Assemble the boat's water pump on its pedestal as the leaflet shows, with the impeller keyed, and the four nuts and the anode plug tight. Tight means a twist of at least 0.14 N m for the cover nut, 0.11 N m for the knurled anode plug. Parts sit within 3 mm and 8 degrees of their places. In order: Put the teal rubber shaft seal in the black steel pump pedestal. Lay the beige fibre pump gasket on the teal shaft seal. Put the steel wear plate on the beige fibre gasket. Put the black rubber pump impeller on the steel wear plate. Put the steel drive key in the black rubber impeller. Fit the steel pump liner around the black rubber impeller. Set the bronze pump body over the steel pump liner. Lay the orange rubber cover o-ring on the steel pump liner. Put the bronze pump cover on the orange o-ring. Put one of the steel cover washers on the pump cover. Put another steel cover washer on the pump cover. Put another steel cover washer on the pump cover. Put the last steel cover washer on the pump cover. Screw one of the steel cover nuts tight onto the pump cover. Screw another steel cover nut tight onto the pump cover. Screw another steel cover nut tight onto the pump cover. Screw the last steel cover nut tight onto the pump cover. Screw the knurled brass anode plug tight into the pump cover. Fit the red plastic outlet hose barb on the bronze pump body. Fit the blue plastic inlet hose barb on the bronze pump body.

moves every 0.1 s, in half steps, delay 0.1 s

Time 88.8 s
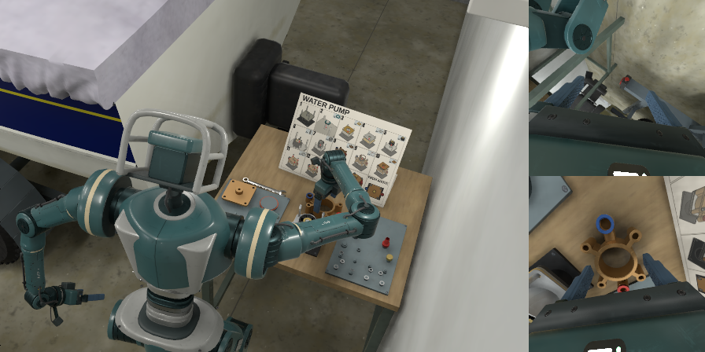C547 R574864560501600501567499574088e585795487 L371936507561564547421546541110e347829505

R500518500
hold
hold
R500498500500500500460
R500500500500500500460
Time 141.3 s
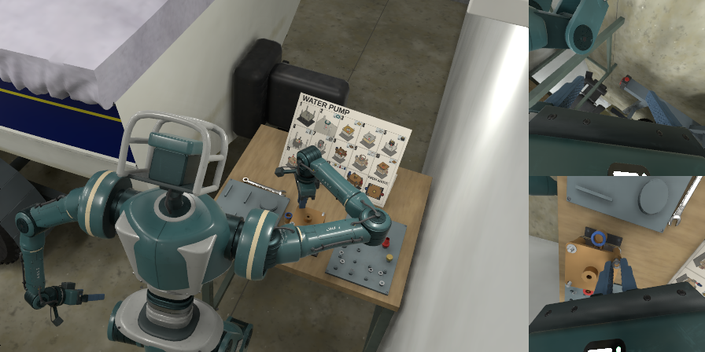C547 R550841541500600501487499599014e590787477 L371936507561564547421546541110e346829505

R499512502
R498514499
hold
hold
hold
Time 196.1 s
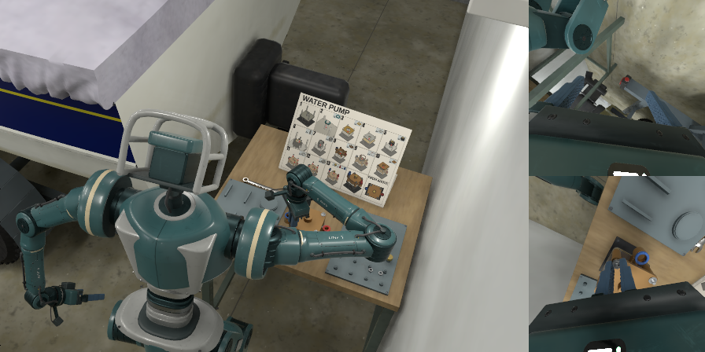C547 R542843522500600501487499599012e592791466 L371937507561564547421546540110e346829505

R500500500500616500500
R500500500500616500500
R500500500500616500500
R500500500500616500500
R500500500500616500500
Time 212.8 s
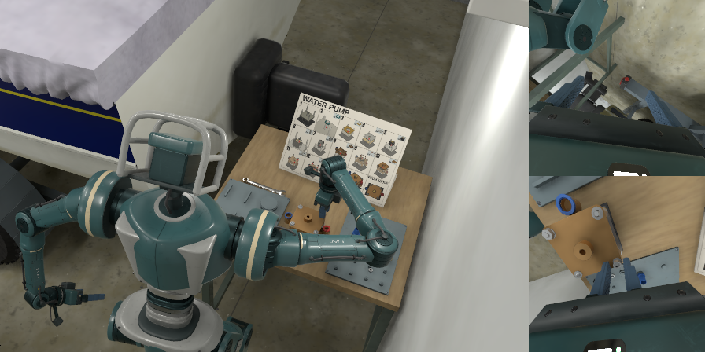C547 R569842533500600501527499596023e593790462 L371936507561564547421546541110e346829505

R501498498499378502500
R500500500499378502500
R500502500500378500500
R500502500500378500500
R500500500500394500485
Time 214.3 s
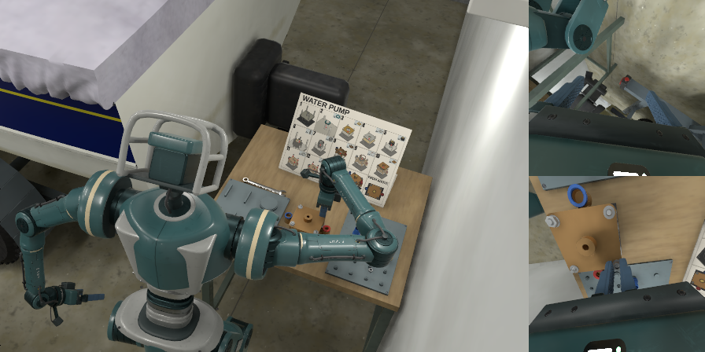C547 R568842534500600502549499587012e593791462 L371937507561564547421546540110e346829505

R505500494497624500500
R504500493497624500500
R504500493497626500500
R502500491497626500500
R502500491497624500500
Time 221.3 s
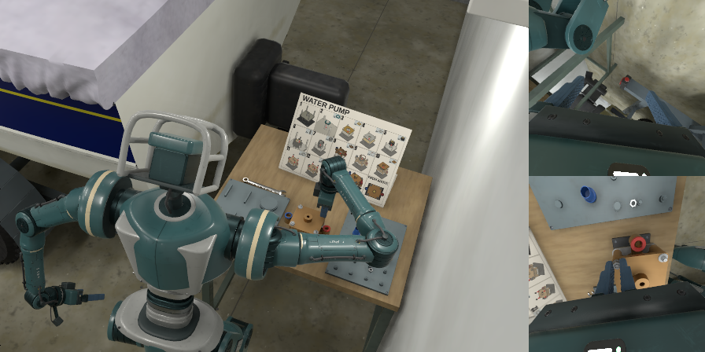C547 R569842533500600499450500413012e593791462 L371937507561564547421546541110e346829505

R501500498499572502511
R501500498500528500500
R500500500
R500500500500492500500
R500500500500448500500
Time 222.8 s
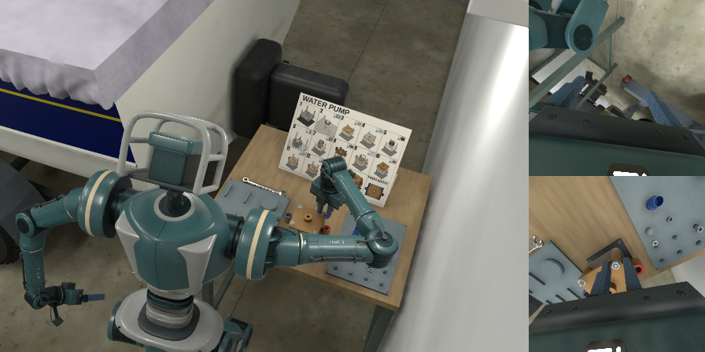C547 R569843533501600500588499452023e593791462 L371937507561564547421546541110e346829505

R500500500500378500500
R500500500500378500500
R500500500500378500500
R500500500500378500500
R498500499500378500500
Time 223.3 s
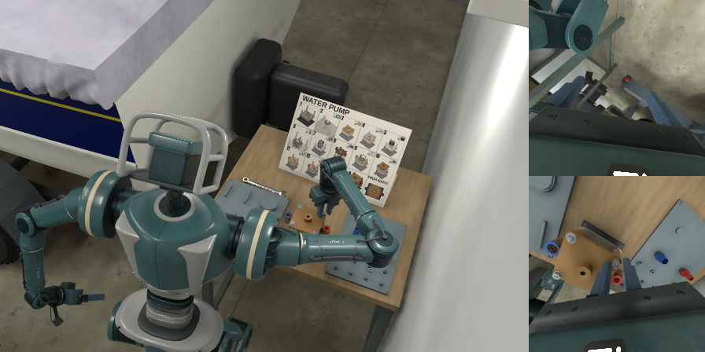C547 R569843533501600501581499558023e593791462 L371936507561564547421546541110e346829505

R498500499500378500500e501490498
R500500500500378500500
R500498500499378502500
R500500500499378502500
R502500501500378500500
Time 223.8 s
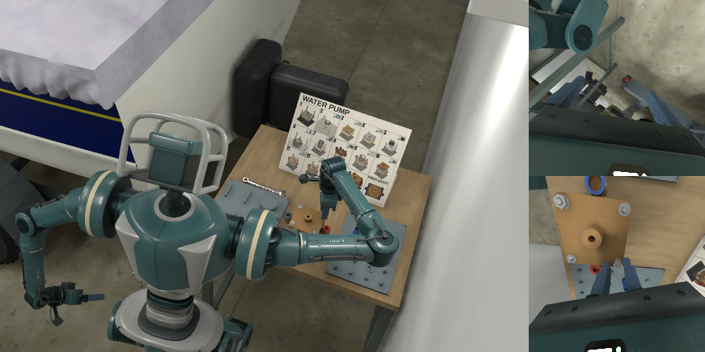C547 R568842533499600500483499599023e593790462 L371936507561564547421546541110e346829505

R502500501500378500500
R500500500500378500500
R500500500500394500485
R500500500500478500500
R500500500500568500500
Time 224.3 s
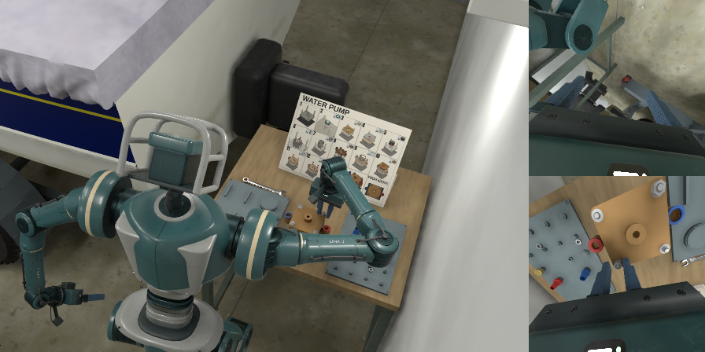C547 R568842533499600500408499539014e593790462 L371936507561564547421546541110e346829505

R503500497500614500500
R503500497500624500500e500494500
R503500497498624499500
R503500497498626499500
R503500497498626499500
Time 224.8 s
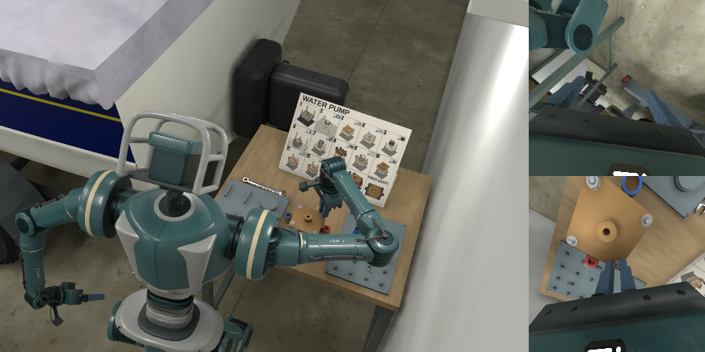C547 R568843533499600501484499599012e593790462 L371937507561564547421546540110e346829505

R501500496500626500500
R503500497500624500500
R504500495499624502500
R504500495497624500500
R504500493497626500500e500496500
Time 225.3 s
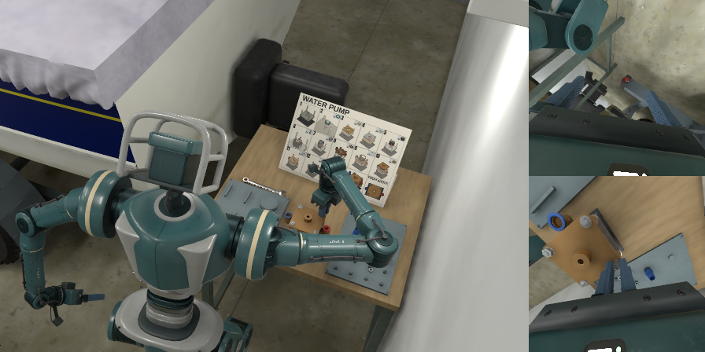C547 R569843534500600502582499557012e593791462 L371937507561564547421546540110e346829505

R504500493498626499500e500494500
R504500493497626500500e500496500
R504500493497624500500
R504500493497624500500
R502500494497624500500
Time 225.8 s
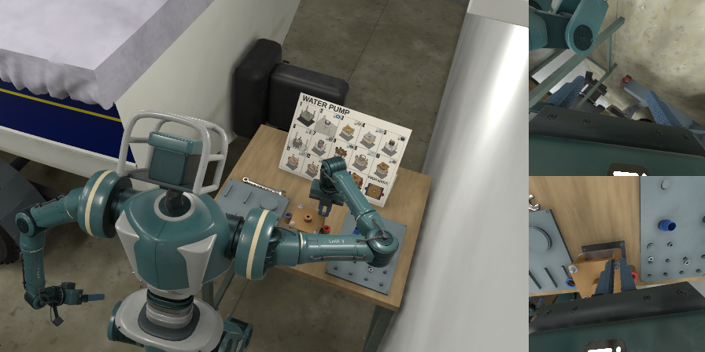C547 R569843533501600501587500451012e593791462 L371937507561564547421546540110e346829505

R502500494497626500500
R502500494497626500500
R502500494497624500500
R499500494497624500500
R499500494497626500500e500498500
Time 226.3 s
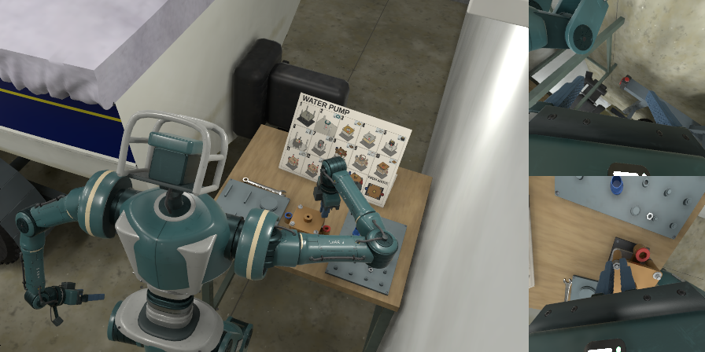C547 R569843533500600500494500400012e593792462 L371937507561564547421546540110e346829505

R501500496497626500500
R501500496497616500514
R501500496498574499511
R500500500500530500500
hold
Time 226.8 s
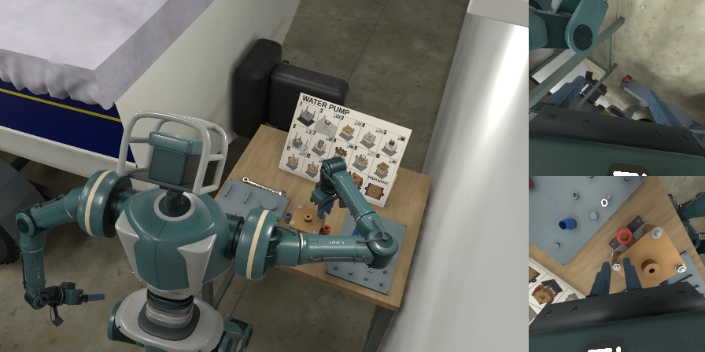C547 R569843532500600499419500442023e593792462 L371936507561564547421546541110e346829505

hold
hold
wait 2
R500500500500454500500
R499500502500406500500
R499500502500386500500
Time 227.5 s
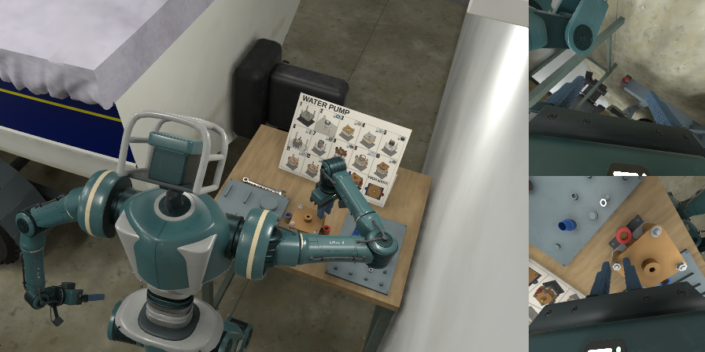C547 R569843533500600499433499426023e593792462 L371936507561564547421546541110e346829505

R500500500500386500500e500492503
R500500500500386500500
R500500500500386500500
R500500500500384500500
R500500500500384500500
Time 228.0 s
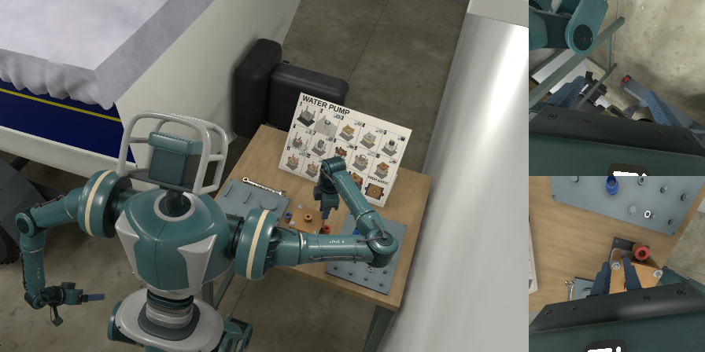C547 R569843533501600499531499405023e593791462 L371936507561564547421546541110e346829505

R500500500500386500500
R499500502500386500500
R499500502500384500500
R500500500500384500500
R500500500500386500500e501492498
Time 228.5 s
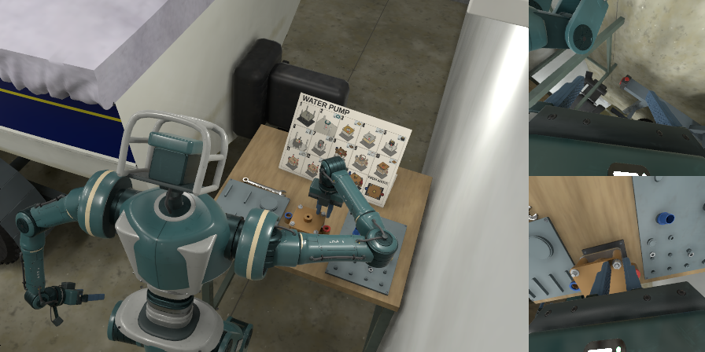C547 R569843533501600500598499481023e593791462 L371936507561564547421546541110e346829505

R501500498500386500500
R503500500500386500500
R503500500499384502500
R500500500499384502500
R498500499500384500500
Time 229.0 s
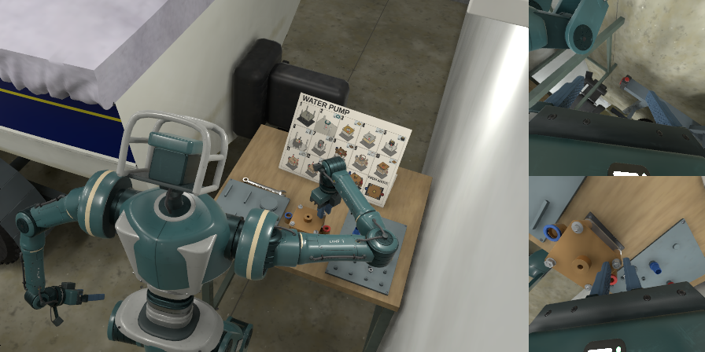C547 R569843533500600501565499576023e593791462 L371936507561564547421546541110e346829505

R498500499500386500500
R500500500500386500500
R499500502500384500500
R500500500500384500500e501492498
R500500500500386500500
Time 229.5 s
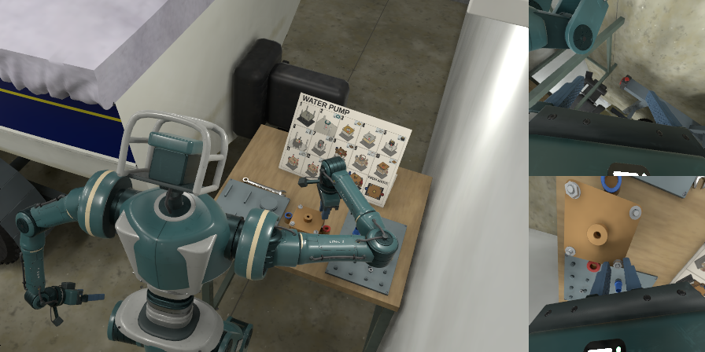C547 R568843533500600501466499594023e593790462 L371936507561564547421546541110e346829505

R500498500500386500500
R500500500499386502500
R498500499500392500477
R500500500500432500500
R500500500500474500500
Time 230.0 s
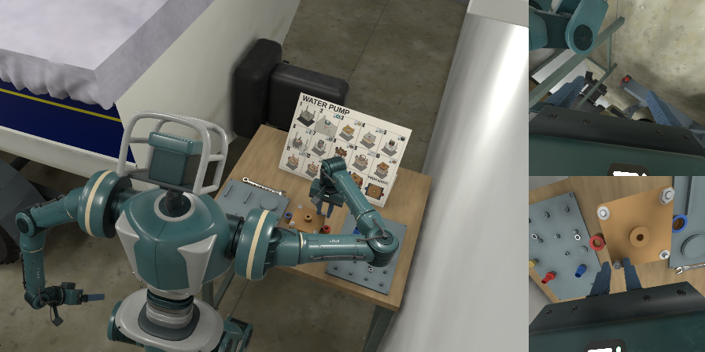C547 R568843533499600500403499522015e593790462 L371936507561564547421546541110e346829505

hold
R500500500500508500500
R500500500500548500500
R502500501500592500500
R503500500500612500500
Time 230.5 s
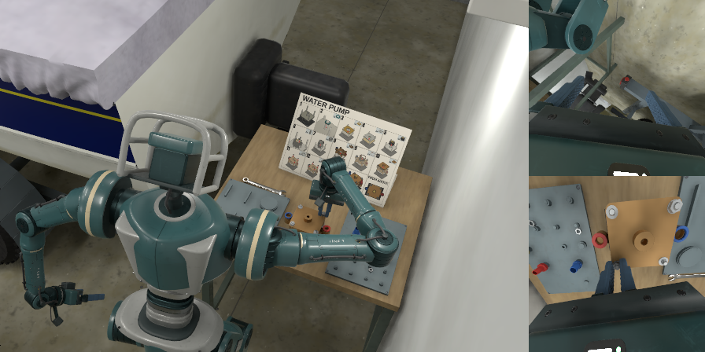C547 R568843533499600500408499540012e593790462 L371936507561564547421546541110e346829505

R503500500500616500500
R503500500500618500500e500496500
R504500501500618500500
R503502500500618500500
R504502498498618499500
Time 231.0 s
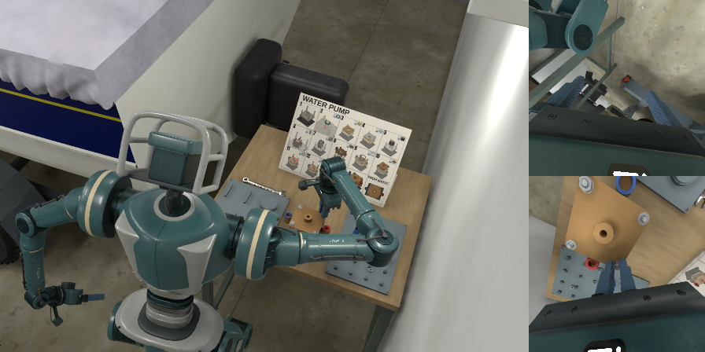C547 R568843533499600501491499600012e593790462 L371937507561564547421546541110e346829505

R504500498498616499500
R504500498498618499500
R504500498498618499500
R504500498500618500500e500496500
R504500498500618500500
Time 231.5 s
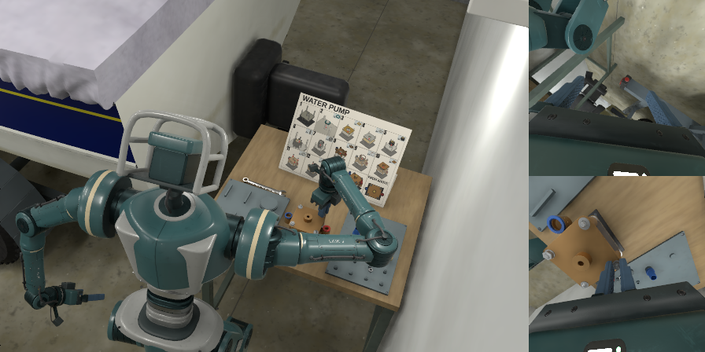C547 R568843534500600501583499555012e593791462 L371937507561564547421546540110e346829505

R503500497498618499500
R503500497498618499500
R501502496500616500500
R501502496500616500500
R498502496499618502500e501494498
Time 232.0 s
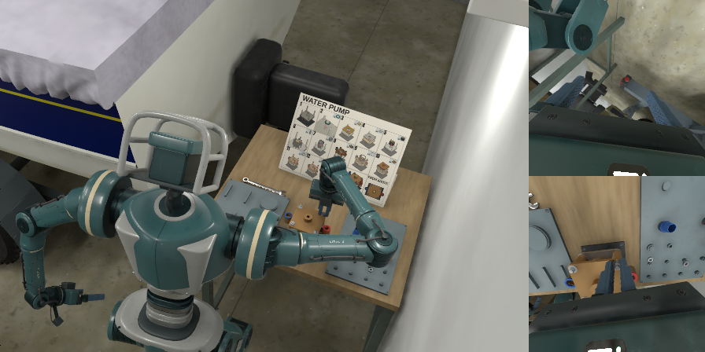C547 R569843534501600501588499453012e593792462 L371936507561564547421546540110e346829505

R498500496499618502500
R498500496499614502500
R498500496499594502500
R497500497499572502500
R497500497499560502500
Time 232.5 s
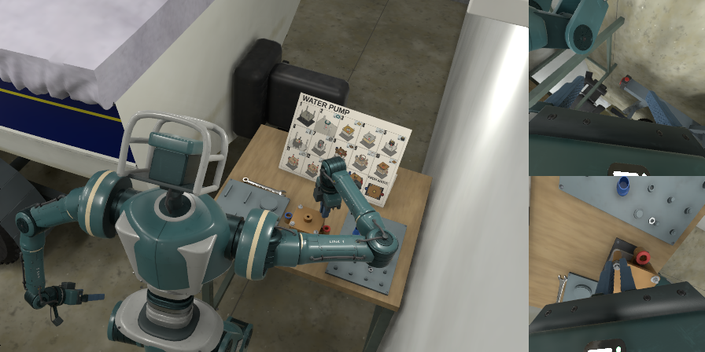C547 R569843533501600500513499401012e593791462 L371936507561564547421546541110e346829505

R498500499499558502500
R498500499499558502500
R498500499499558502500
R498500499499560502500
R498500499499556502500
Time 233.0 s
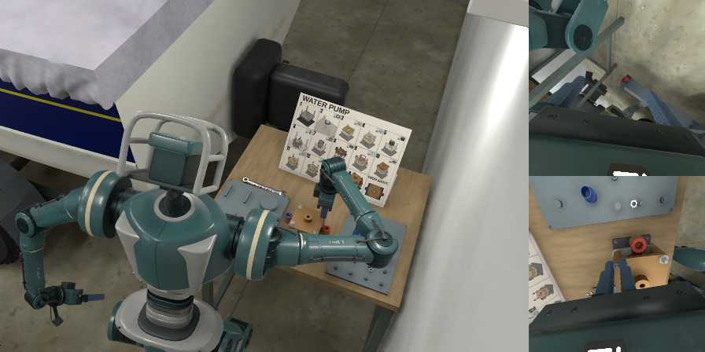C547 R569843533500600499462499407012e593792462 L371936507561564547421546541110e346829505

R498500499500536500500
R497500500500516500500
hold
hold
hold
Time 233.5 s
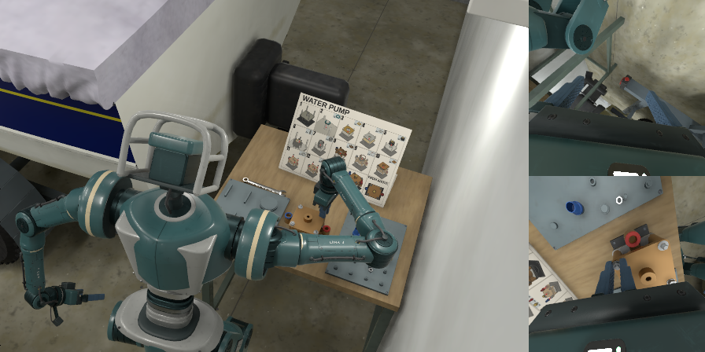C547 R569843533500600499444499417012e593792462 L371936507561564547421546541110e346829505

R498500499500502500515
R498500499502502501511
hold
R500500500500500500500
hold
hold
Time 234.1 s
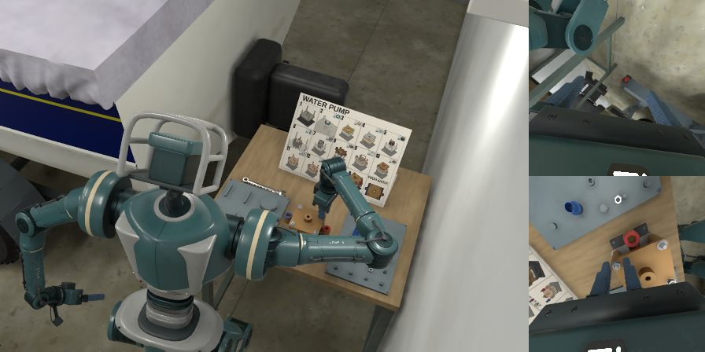C547 R569843533500600499443499418023e593792462 L371936507561564547421546541110e346829505

hold
R502500501500462500500
R500500500500422500500
R500500500500406500500
R500500500500406500500
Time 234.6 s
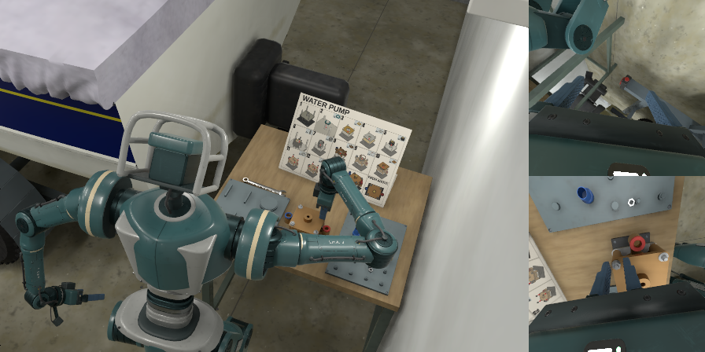C547 R569843533500600499485499401023e593792462 L371936507561564547421546541110e346829505

R500500500500406500500e501492498
R500500500500412500477
R500500500500444500500
hold
R500500497500496500500
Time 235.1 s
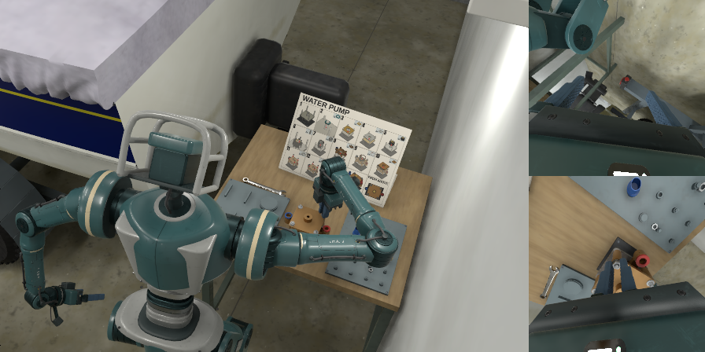C547 R569843533501600499543499410012e593791462 L371937507561564547421546540110e346829505

R501500498500502500500
R500502500500514500500
R500502500500530500500
R500502500500546500500
R501500498500556500500
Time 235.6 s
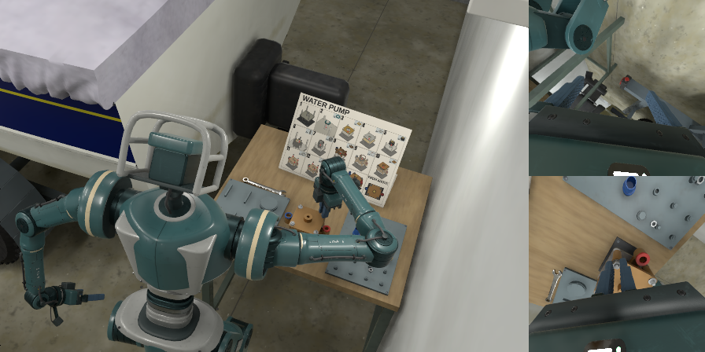C547 R569843533501600499527499404012e593791462 L371936507561564547421546541110e346829505

R501500498500560500500
R501500498500560500500
R500500500500560500500
R500500500500562500500
R500500500500562500500
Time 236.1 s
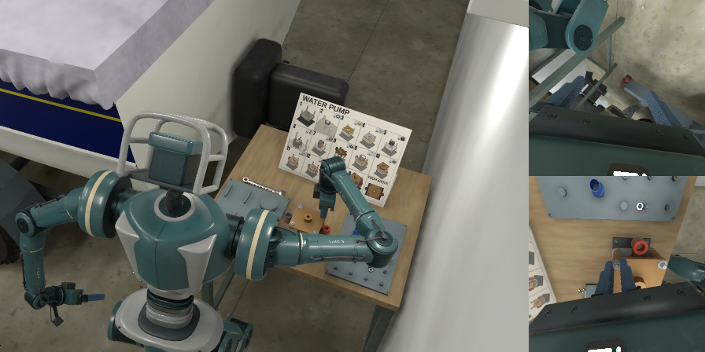C547 R569843533500600499476499403013e593792462 L371936507561564547421546541110e346829505

R500500500500558500500
R500500500500536500500
R500500500500514500500
hold
hold
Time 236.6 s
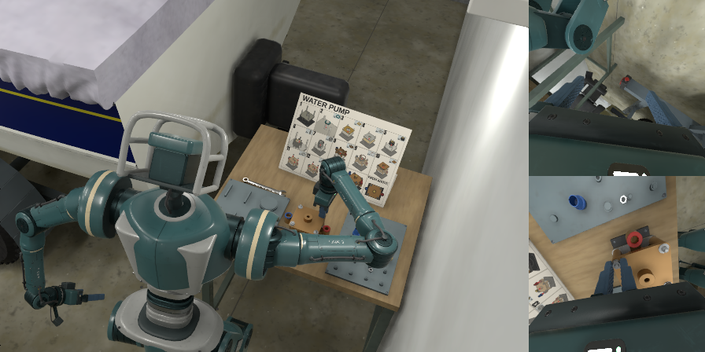C547 R569843533500600499451499413014e593792462 L371936507561564547421546541110e346829505

hold
R500500500500502500514
R500500500500502500509
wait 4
R509476489500484500500
R522458477500466500500
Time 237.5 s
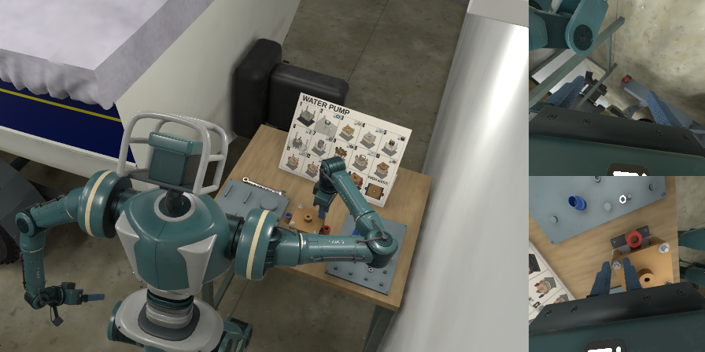C547 R569843533500600499452499413023e593791461 L371936507561564547421546541110e346829505

R544474456500438500500
R562508440499412502500
R570534433499402502500
R570546433500402500500
R569550435500402500500
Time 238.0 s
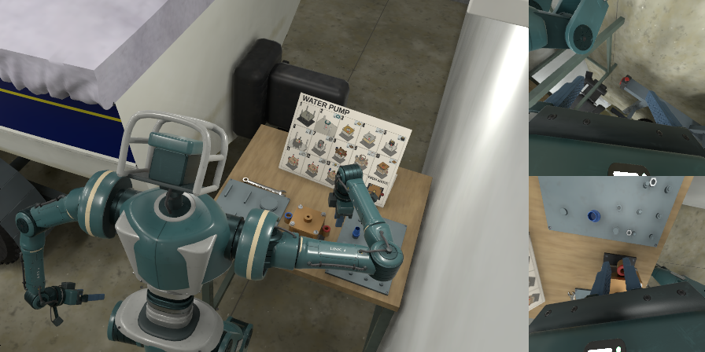C547 R583842519500600499518499402023e593786443 L371936507561564547421546541110e346829505

R568552437500402500500
R569550438500404500500
R569550438501404498500
R562546440501410498500
R554542444500420500500
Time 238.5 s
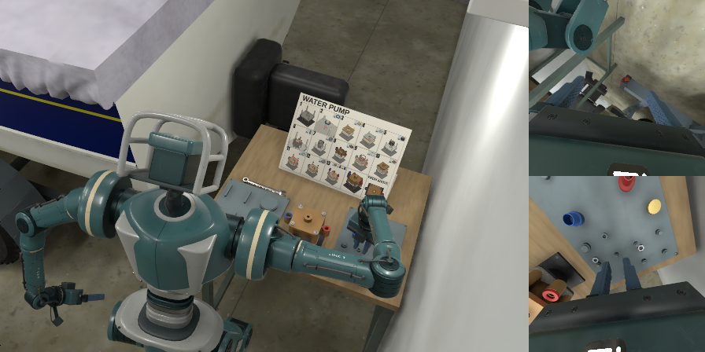C547 R601856503501600500587499451023e590780431 L371936507561564547421546541110e346829505

R536536462500446500500
R517530483500472500500
R504516495
hold
hold
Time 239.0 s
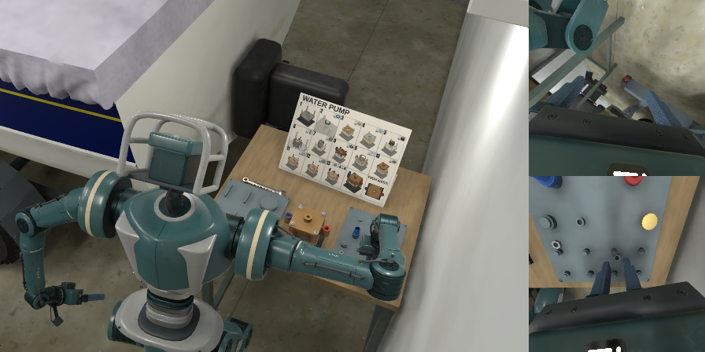C547 R608863496501600500599499483023e589779430 L371936507561564547421546541110e346829505

hold
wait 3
R502514501
R502528501
R502532501
R502522501
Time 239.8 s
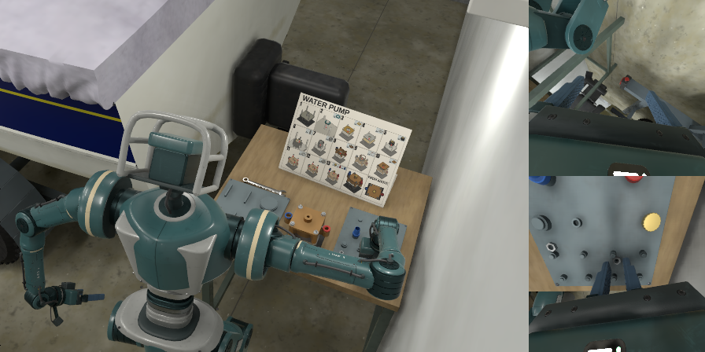C547 R608868496501600500599499483023e590780431 L371936507561564547421546541110e346829505

hold
hold
R500500500
R500500500500500500485
hold
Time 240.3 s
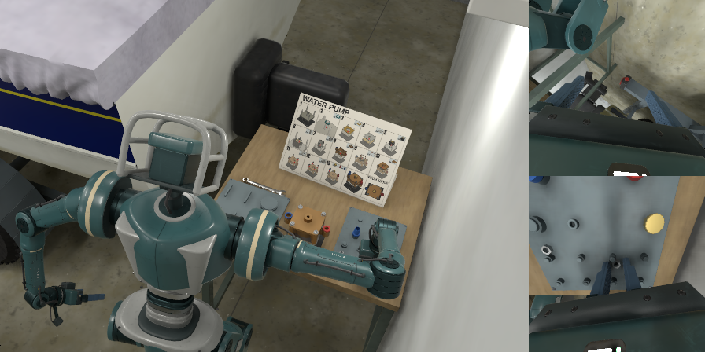C547 R608869496501600500599499483016e590781432 L371936507561564547421546541110e346829505

hold
hold
R500498500
R500488500
R500476500
R500476500
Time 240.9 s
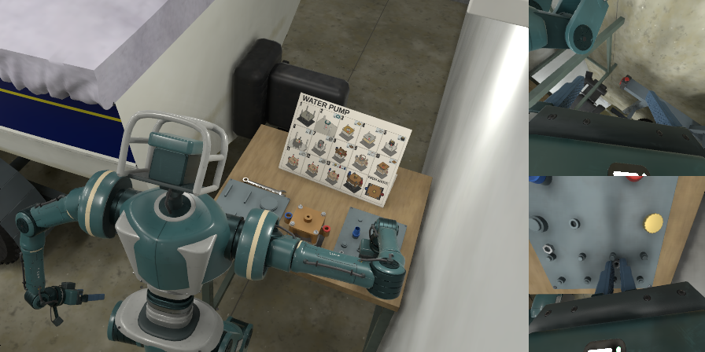C547 R608866496501600500599499483012e590780431 L371936507561564547421546541110e346829505

R501484498
R500494500
hold
hold
R484480510500476500500e501504496
R468460523500448500500e499506494
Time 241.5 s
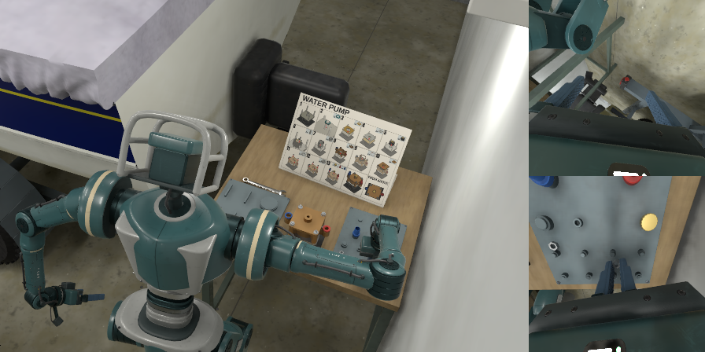C547 R608864496501600500599499484012e589780430 L371936507561564547421546541110e346829505

R455450536500420500500
R446456544500400500500
R442458548500390500500
R441460547500390500500
R439460546499390502500
